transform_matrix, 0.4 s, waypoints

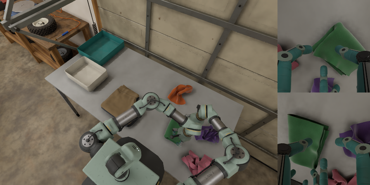R 565 -148 912, -1 15 -99, -15 -98 -15, 57, tips 0 -36 147, 32 18 147, -32 18 147. L 432 -128 904, 0 16 -99, 15 98 16, 56, tips 0 36 147, 31 -18 147, -32 -18 147. Base. Camera 1 -114 1959, 45 33 -83, 59 -81 0
right matrix: 0.989 -0.150 -0.011 0.565 -0.147 -0.977 0.153 -0.148 -0.034 -0.150 -0.988 0.912; gripper: 0.057; thumb: 0.000 -0.036 0.147; index: 0.032 0.018 0.147; middle: -0.032 0.018 0.147
left matrix: -0.989 0.149 -0.004 0.432 0.147 0.976 0.161 -0.128 0.028 0.158 -0.987 0.904; gripper: 0.056; thumb: 0.000 0.036 0.147; index: 0.031 -0.018 0.147; middle: -0.032 -0.018 0.147
base: 0.000 0.000 0.000

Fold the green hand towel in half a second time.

right matrix: 0.998 0.043 -0.036 0.557 0.049 -0.983 0.175 -0.137 -0.028 -0.177 -0.984 0.887; middle: -0.032 0.019 0.147
left matrix: -0.999 -0.049 -0.006 0.437 -0.050 0.983 0.176 -0.145 -0.002 0.176 -0.984 0.885; gripper: 0.057; middle: -0.031 -0.018 0.147
